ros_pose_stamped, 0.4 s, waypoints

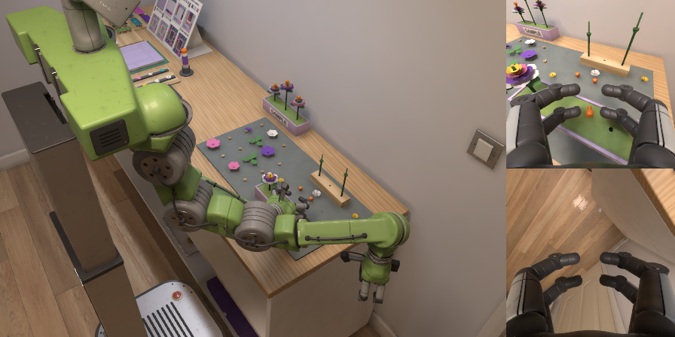R 444 -552 124, 0 0 -100, 72 70 0, 25, tips 19 -21 131, 18 20 131, -18 20 131, -18 -20 131. L 497 -176 99, 82 33 -47, 37 -93 0, 27, tips 18 21 131, 18 -22 130, -18 -21 131, -18 22 130. Base. Camera -178 -898 1180, 42 59 -69, 82 -57 0
right_pose: {position: {x: 0.4442, y: -0.5516, z: 0.1236}, orientation: {x: 0.390, y: 0.921, z: 0.000, w: 0.001}}
right_gripper: {position: 0.0253}
right_thumb: {thumb_x: 0.0186, thumb_y: -0.0210, thumb_z: 0.1309}
right_index: {index_x: 0.0184, index_y: 0.0203, index_z: 0.1309}
right_middle: {middle_x: -0.0184, middle_y: 0.0202, middle_z: 0.1308}
right_ring: {ring_x: -0.0184, ring_y: -0.0203, ring_z: 0.1306}
left_pose: {position: {x: 0.4975, y: -0.1757, z: 0.0988}, orientation: {x: -0.842, y: -0.162, z: -0.506, w: 0.099}}
left_gripper: {position: 0.0270}
left_thumb: {thumb_x: 0.0184, thumb_y: 0.0214, thumb_z: 0.1305}
left_index: {index_x: 0.0184, index_y: -0.0216, index_z: 0.1304}
left_middle: {middle_x: -0.0184, middle_y: -0.0213, middle_z: 0.1306}
left_ring: {ring_x: -0.0184, ring_y: 0.0219, ring_z: 0.1302}
base: {forward: 0.0000, left: 0.0000, turn_left: 0.000}

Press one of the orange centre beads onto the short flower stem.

right_pose: {position: {x: 0.4440, y: -0.5515, z: 0.1238}, orientation: {x: 0.390, y: 0.921, z: 0.000, w: 0.001}}
right_gripper: {position: 0.0260}
right_thumb: {thumb_x: 0.0187, thumb_y: -0.0216, thumb_z: 0.1308}
right_index: {index_x: 0.0184, index_y: 0.0202, index_z: 0.1310}
right_middle: {middle_x: -0.0184, middle_y: 0.0203, middle_z: 0.1307}
right_ring: {ring_x: -0.0184, ring_y: -0.0201, ring_z: 0.1306}
left_pose: {position: {x: 0.5023, y: -0.1721, z: 0.0767}, orientation: {x: -0.842, y: -0.162, z: -0.506, w: 0.100}}
left_gripper: {position: 0.0272}
left_thumb: {thumb_x: 0.0184, thumb_y: 0.0215, thumb_z: 0.1305}
left_index: {index_x: 0.0184, index_y: -0.0210, index_z: 0.1306}
left_middle: {middle_x: -0.0184, middle_y: -0.0212, middle_z: 0.1301}
left_ring: {ring_x: -0.0184, ring_y: 0.0220, ring_z: 0.1302}
base: {forward: 0.0001, left: 0.0001, turn_left: 0.000}
